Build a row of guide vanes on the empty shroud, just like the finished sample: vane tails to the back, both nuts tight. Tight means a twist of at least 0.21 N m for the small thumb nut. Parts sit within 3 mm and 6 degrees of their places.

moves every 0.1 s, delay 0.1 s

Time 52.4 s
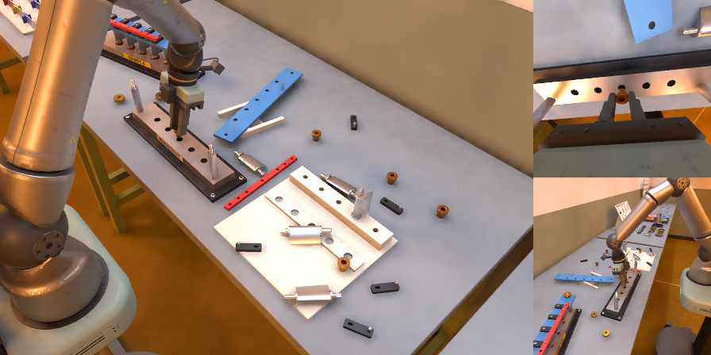C546 R446683464480597483564500424023e440566409

hold
R500503500502500498500
R499505499503500497500
R499504499502500498500
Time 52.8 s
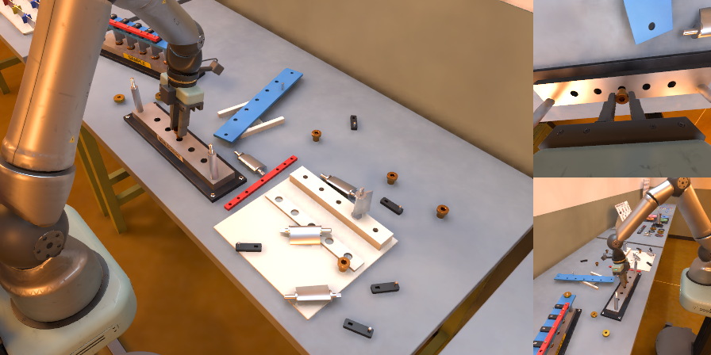C546 R446684464482597485565500424023e439566408

R500503500
R500502501
R500503501
R500504500
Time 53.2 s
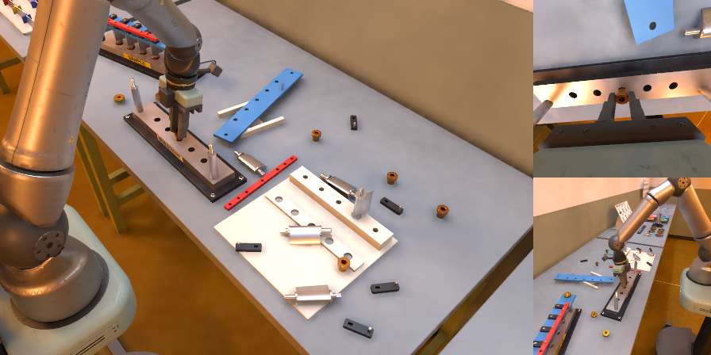C546 R446685464483598486565500424023e439566408

R500504500
hold
R500501500
hold
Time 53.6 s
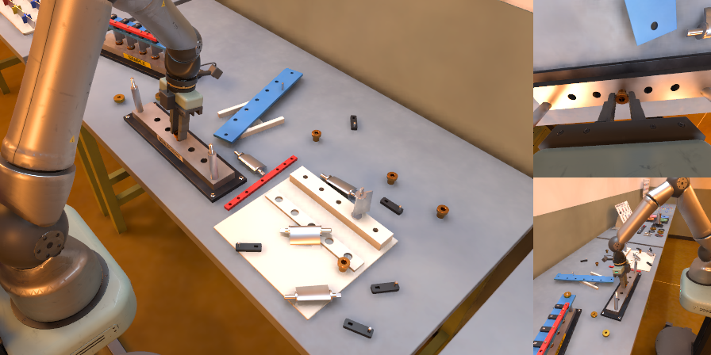C546 R446686464483598486565500424023e439566409

hold
R500502500
R500505500
R500507500
R500506500500500500514
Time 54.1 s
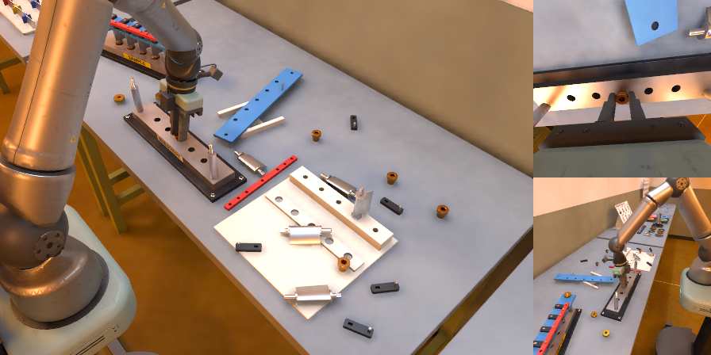C546 R446688464483598486565500424023e440567410

R500504500
hold
hold
hold
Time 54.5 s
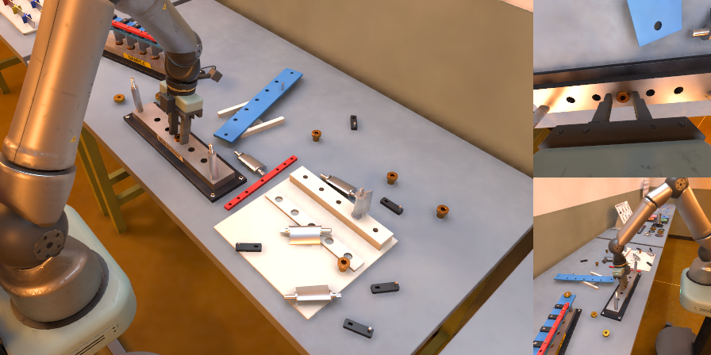C546 R446689464483598486565500424036e440567410

hold
R502495499
R504486499500501500500
R514480500501503499500
R527480502501504498503e505495489
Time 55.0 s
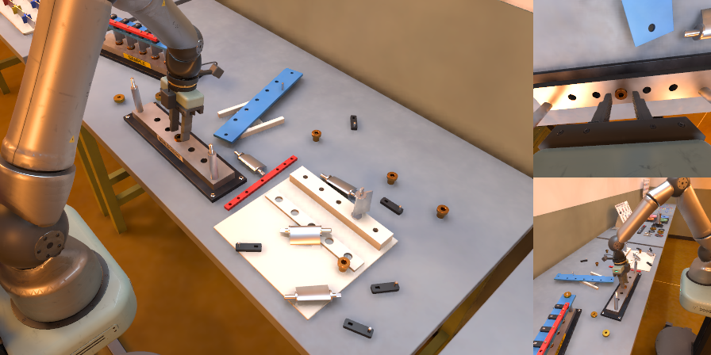C546 R447684464484598487564500423037e439566409

R540486504500506497500e511501494
R548493505501508496500
R550497504501509496500
R550498504501509497500
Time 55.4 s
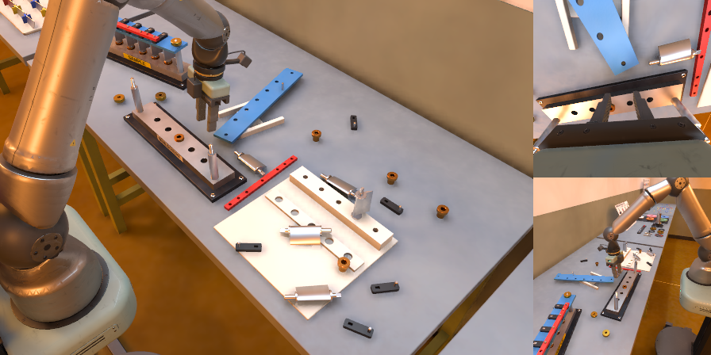C546 R466679466487599490555498417040e443566406

R551497504502508496500
R551497504502508496500
R550497505502509496500
R550498505502509496500
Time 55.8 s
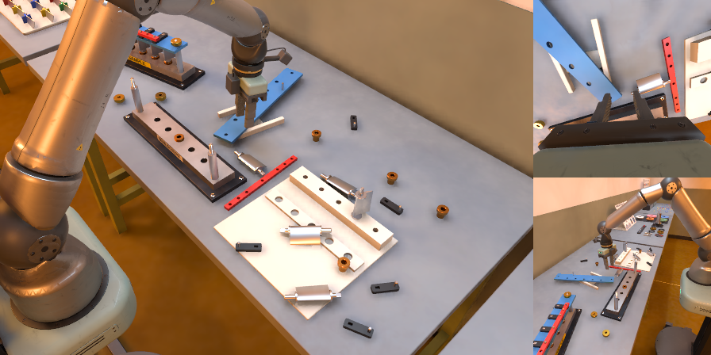C546 R489678468491599493543498410040e451571407

R550497504502508497500
R551497504502508497500
R551497505502509496500
R549498504502509496500
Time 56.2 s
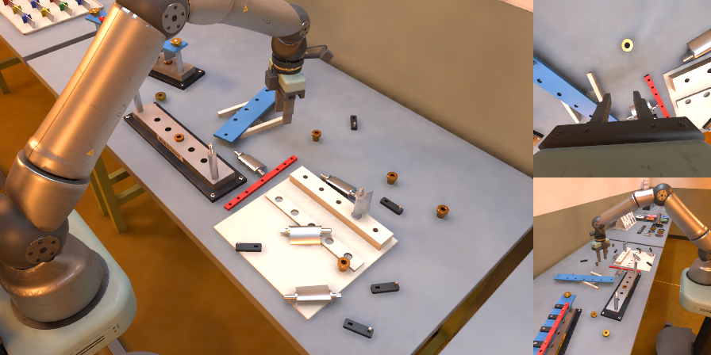C546 R514676470496600497529499404040e461581410

R546502503502508497500
R540508504502506497500
R525512502501504498500
R510514501
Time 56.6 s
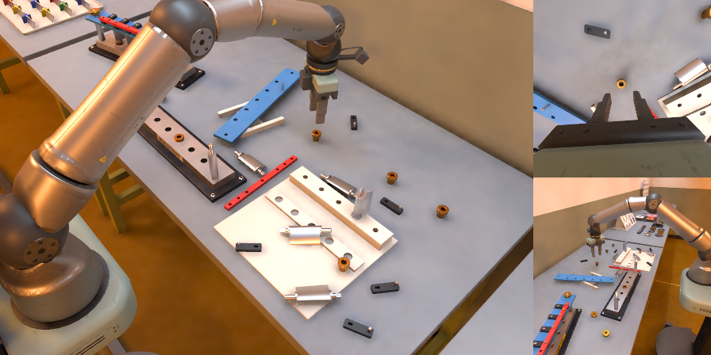C546 R530678471499600500520500402040e468589412

R502509501
hold
hold
hold
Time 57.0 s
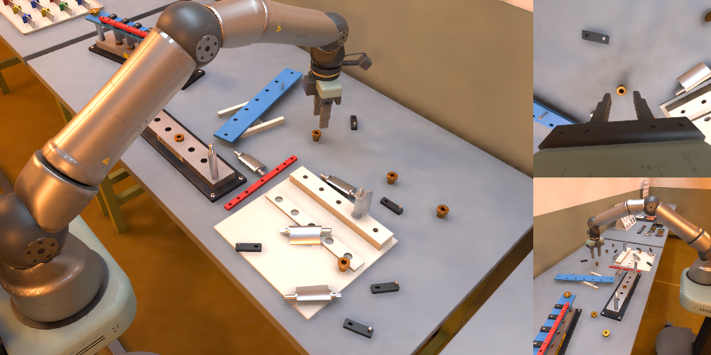C546 R532681472500600500519500402040e470592413

R500501500
hold
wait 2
R498508500
R496516500
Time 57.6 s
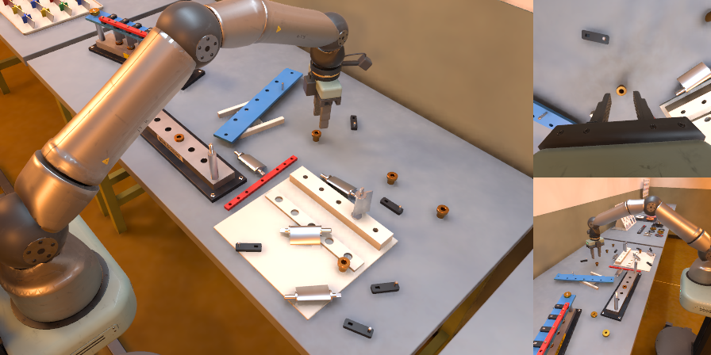C546 R532682472500600500519500402040e470592413

R495521501
R496521501
R498518500
R500513500
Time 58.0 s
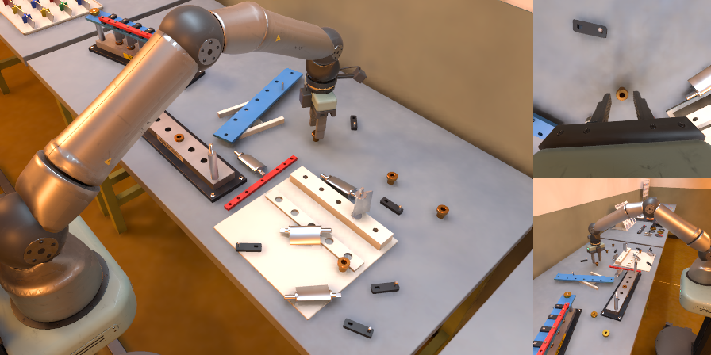C546 R530691472500600500519500402040e470594415

hold
R500502500
R500500500500500499460
hold
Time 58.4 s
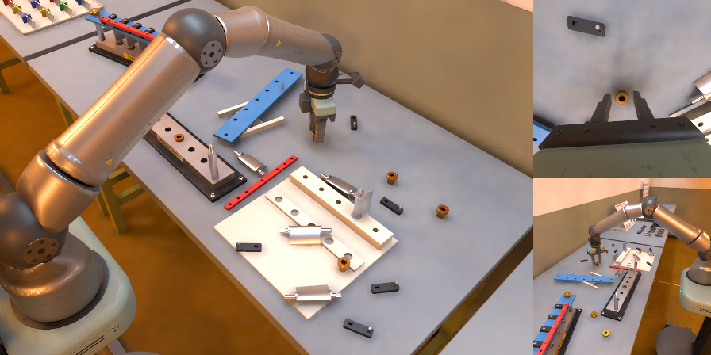C546 R530694472500600500519500402040e471596415

hold
hold
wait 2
R500494500
R500489500
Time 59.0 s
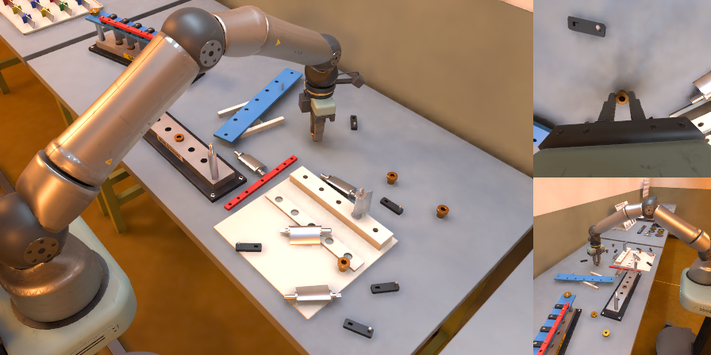C546 R530694472500600500519500402023e471596415

R500487500
R500489500
R500493500
R500497500
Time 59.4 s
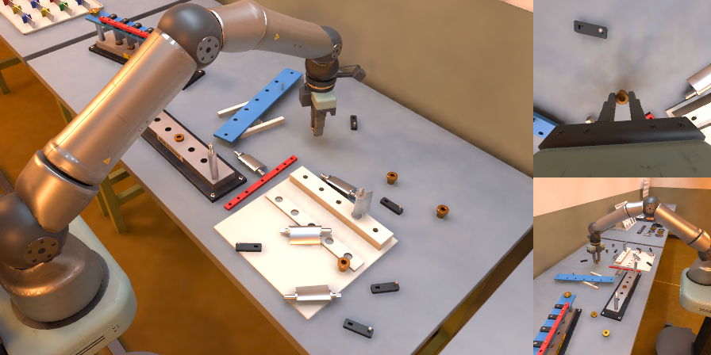C546 R530689472500600500519500402023e470593415

hold
hold
R498493500
R494485501
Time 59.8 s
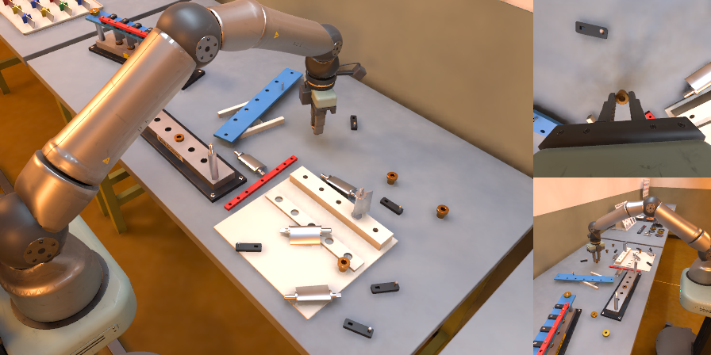C546 R530687472500600500519500402023e469592414

R479484503
R464488504
R455492505
R451496505500501501500
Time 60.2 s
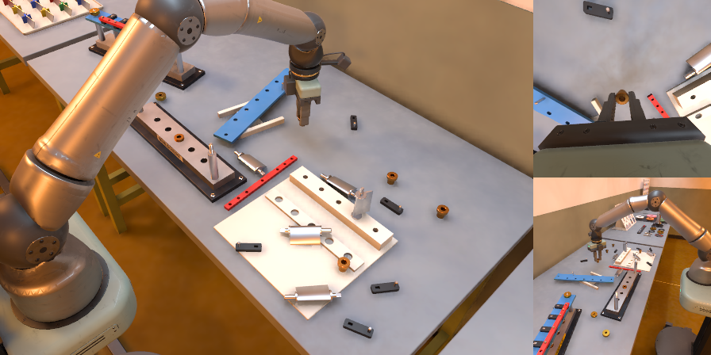C546 R518681473501600500519500402023e463585413

R450498506
R449497506
R449497506
R450498506
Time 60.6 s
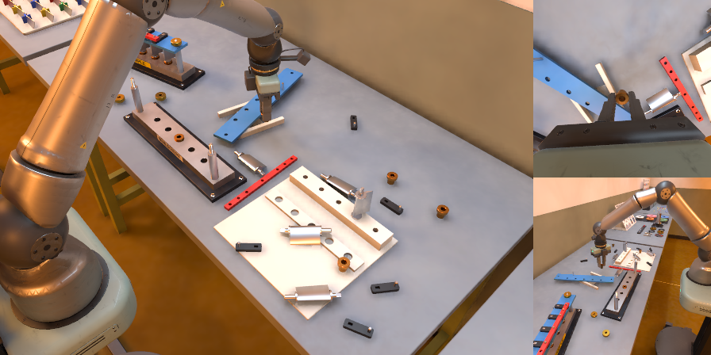C546 R496680476500600500519500402023e452576413

R450498506
R450498506
R449498505e479488497
R450498506e480490497
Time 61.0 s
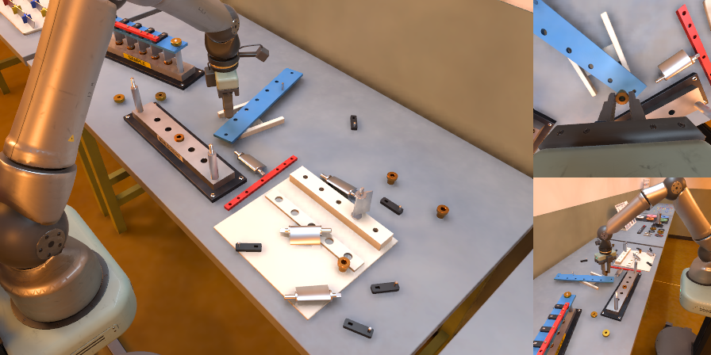C546 R473680478500600500519500402023e440569413

R450497506
R449498506
R449498505
R451499506
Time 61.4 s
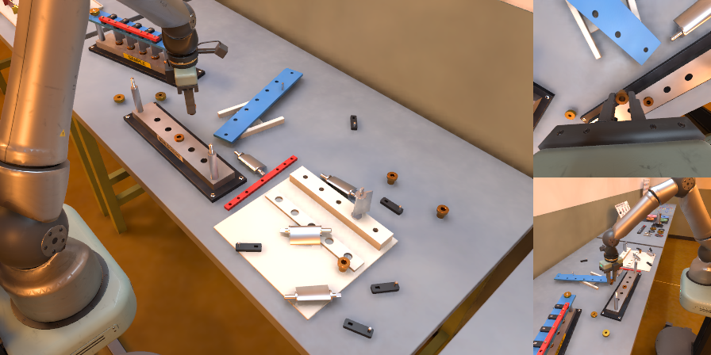C546 R450679481500600500519500402023e431565412

R454502506
R460507504
R475512502
R490515501
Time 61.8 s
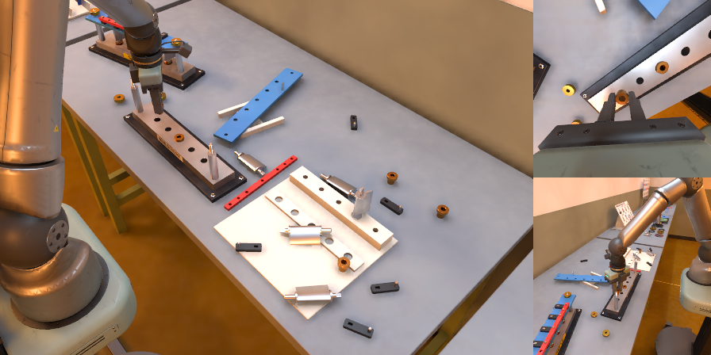C546 R431681483500600500519500402023e422564413

R498510501
hold
hold
R500500500
hold
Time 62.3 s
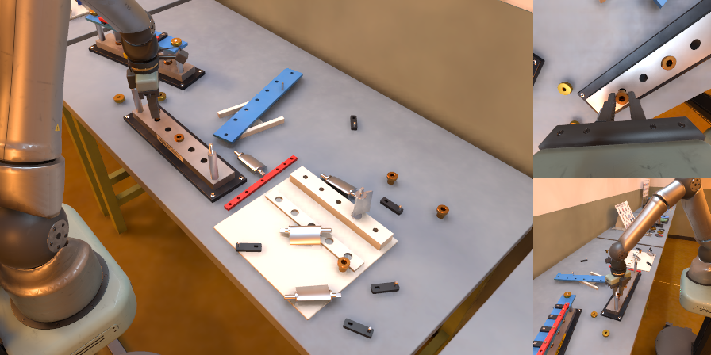C546 R430684483500600500519500402023e422566416

hold
R500501500500501499500
R500503500
R500504500
R501504500
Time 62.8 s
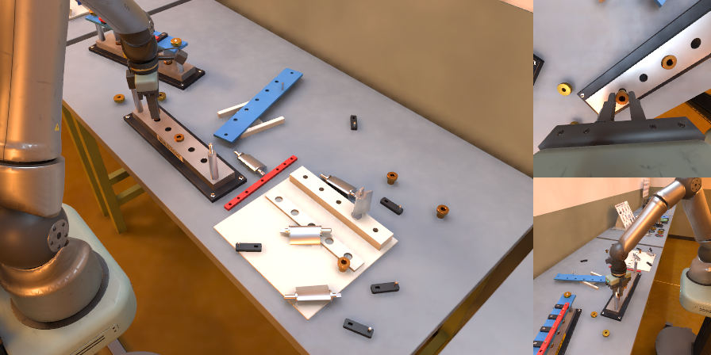C546 R430685483501600500518500402023e421566416

R500504500
R500504500
hold
hold
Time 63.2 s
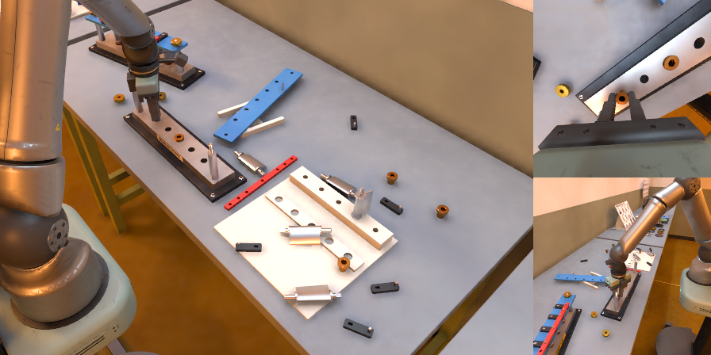C546 R430686483501600500518500402023e421567417

hold
R500503500
R500506500
R500508500
R500507500500500500515
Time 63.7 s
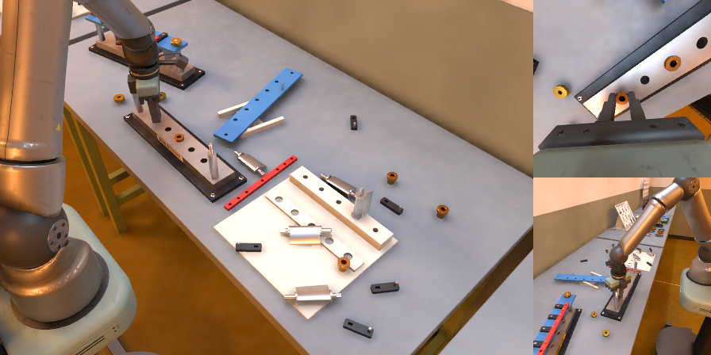C546 R430688483501600500518500402023e421567418

R500504500500500500513
hold
hold
hold
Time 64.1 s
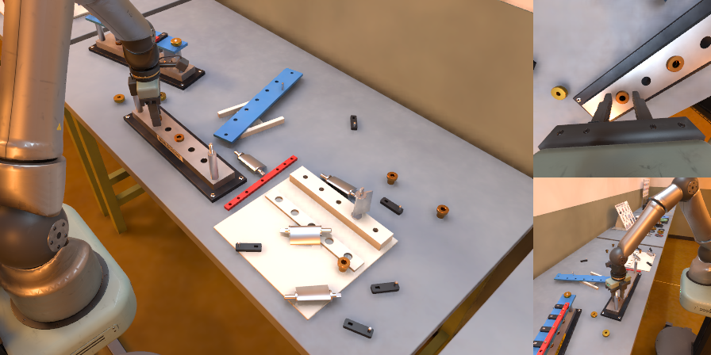C546 R430689483501600500518500402036e422568418

hold
R500494500
R500483500
R500466499
R502454498
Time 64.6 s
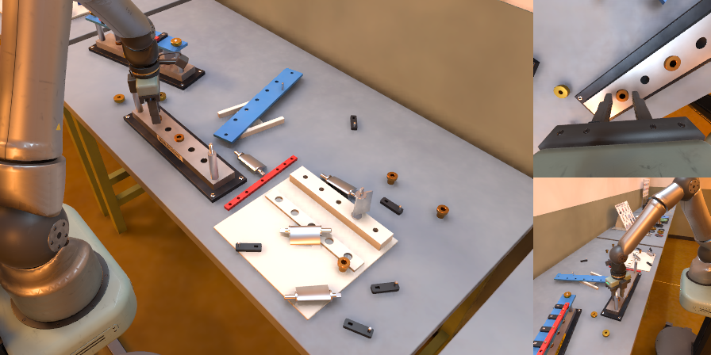C546 R430686483501600500518500402036e421566417

R507451494
R513454488500500500504
R521464478
R529475470
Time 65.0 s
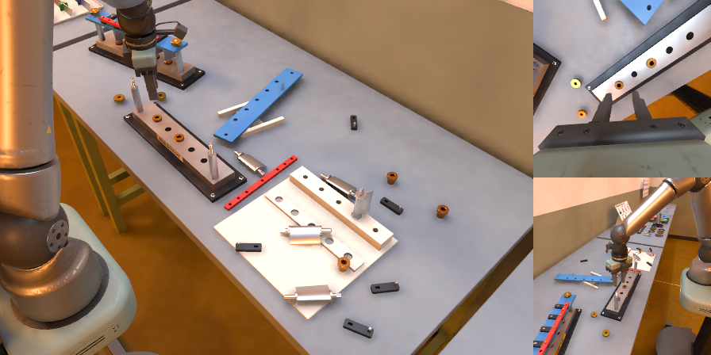C546 R433665480501600500518500402040e420558404

R534488466
R535498464
R536502463
R537504463
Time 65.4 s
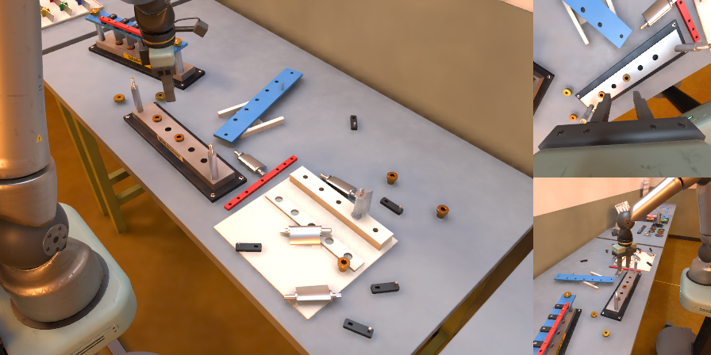C546 R447658465501600500518500402040e421553392

R536505463
R536504463500499500500
R536504463
R536505463
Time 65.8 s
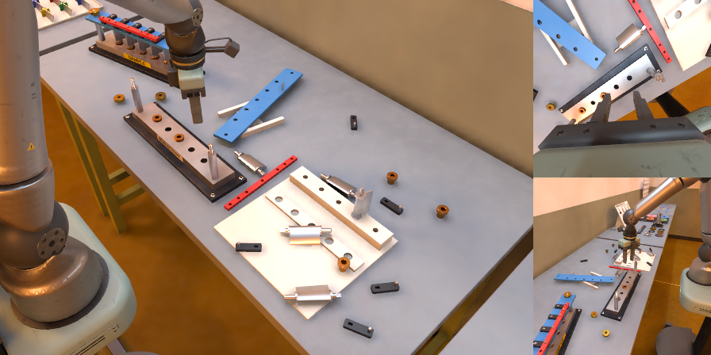C546 R464660449501600501519501402040e424551384

R537505463
R537504462
R536504463
R536504463
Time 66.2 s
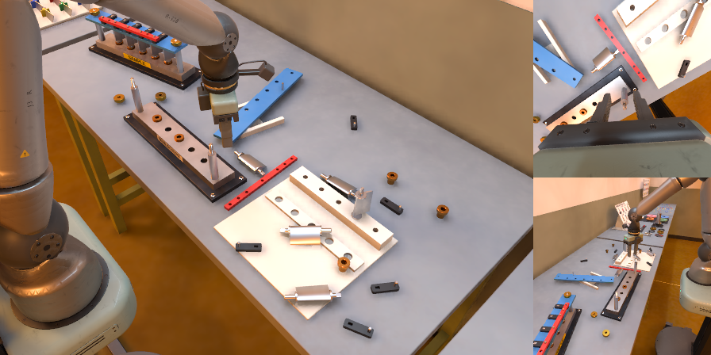C546 R480662432500600501519501402040e427551380

R536504463
R536504463
R537505463
R537505463499500500500
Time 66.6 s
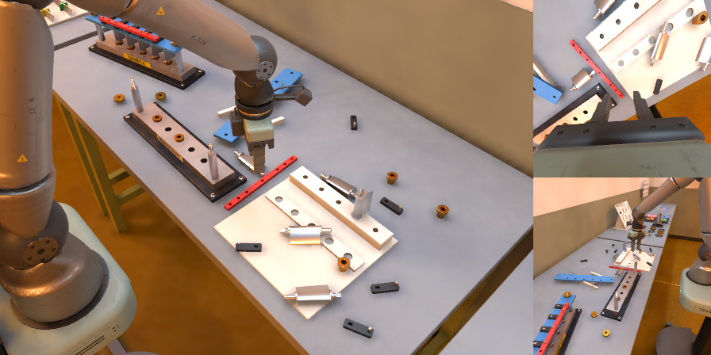C546 R496664415500600501519501402040e433552378

R536504463
R536504463
R536504463
R536505463
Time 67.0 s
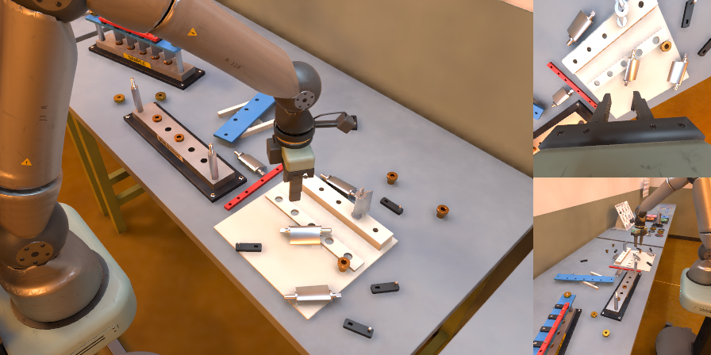C546 R513666399500600500519500402040e442555377

R536505463
R536507464
R530517469
R523526476
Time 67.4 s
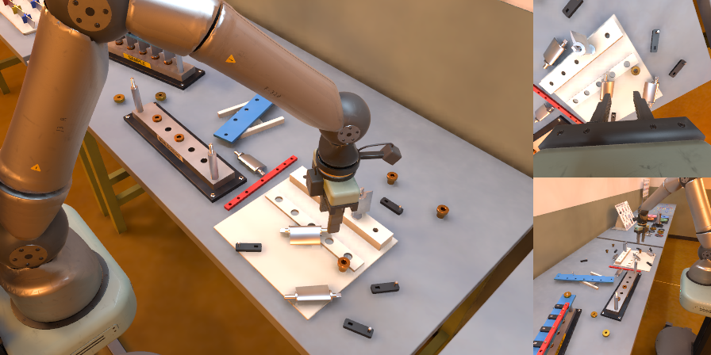C546 R529669382500600500519500402040e454560375

R513526486
R505521495
R501512499
R500504500
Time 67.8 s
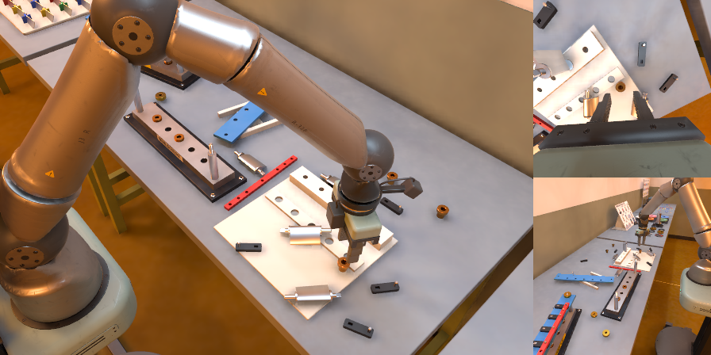C546 R535679375500600500519500402040e464566374

hold
hold
hold
R499508501
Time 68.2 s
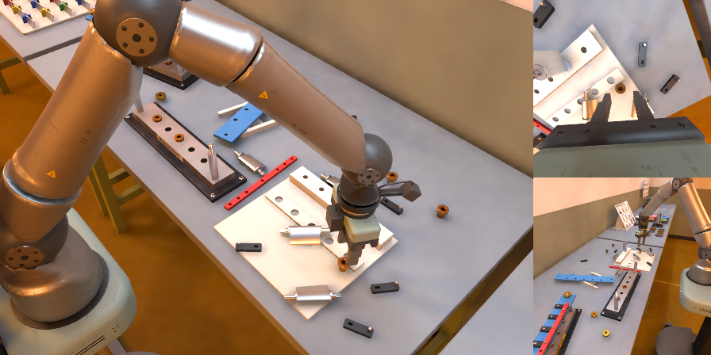C546 R536680375500600500519500402040e464566374

R498516502
R499521503
R499520502
R499518501
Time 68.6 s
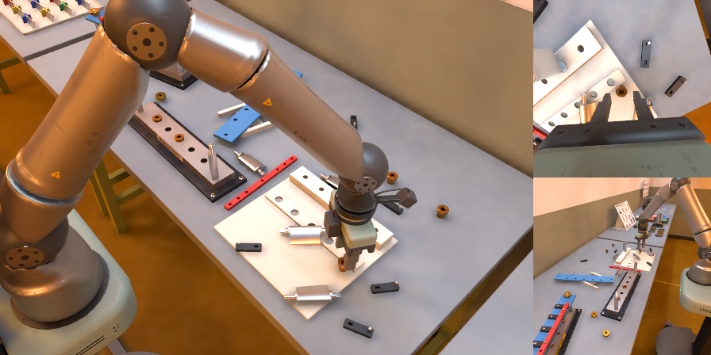C546 R535686376500600500519500402040e467568375

R499513500
R499507500
hold
hold
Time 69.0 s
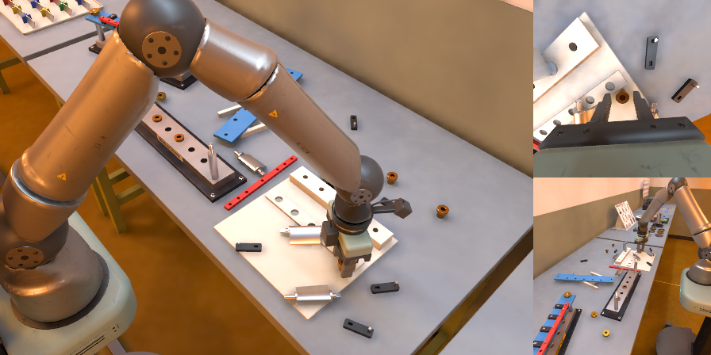C546 R535692376500600500519500402040e469570376

R501500500500499500460
hold
R500500500500500500500
hold
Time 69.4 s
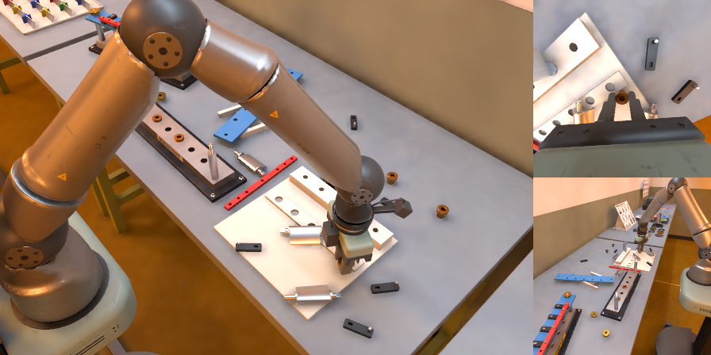C546 R535692376500600500520500402023e470571376

hold
hold
R500494500
R500489500
R500487500
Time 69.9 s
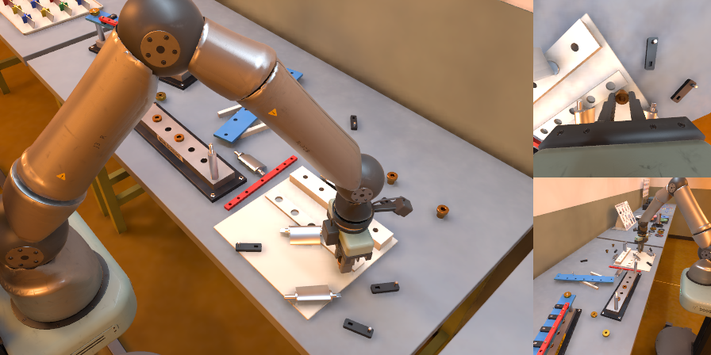C546 R535690376500600500519500402023e468569375

R500489500
R500493500
hold
hold
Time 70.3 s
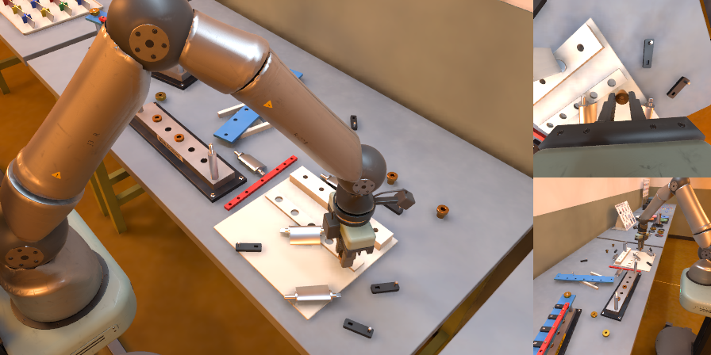C546 R535687376500600500519500402023e467568375

R498492501
R495483504
R485479514
R476479525
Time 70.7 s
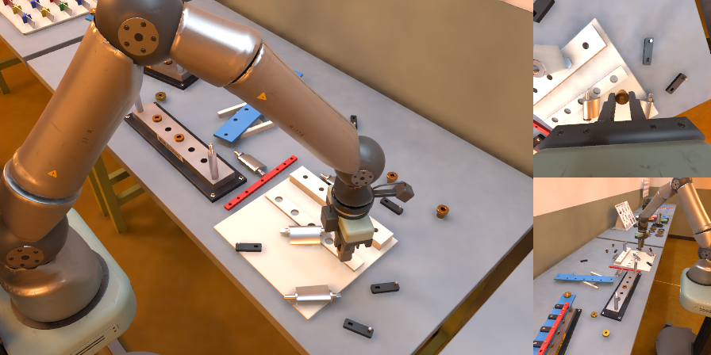C546 R533682378500600500519500402023e464566375

R469481531
R466485533
R465486534
R464486535
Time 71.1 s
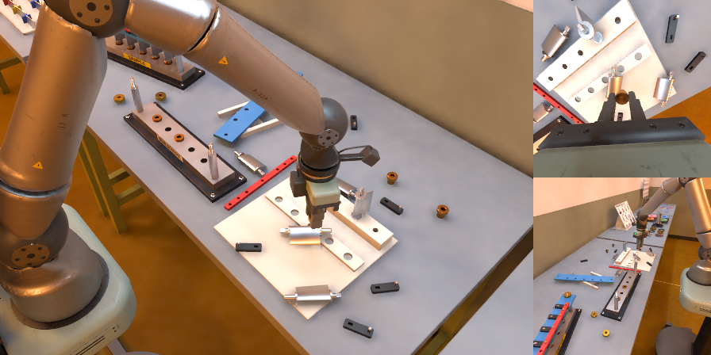C546 R519674392501600500519500402023e451559378

R464486535
R465486535
R465486534
R465486534
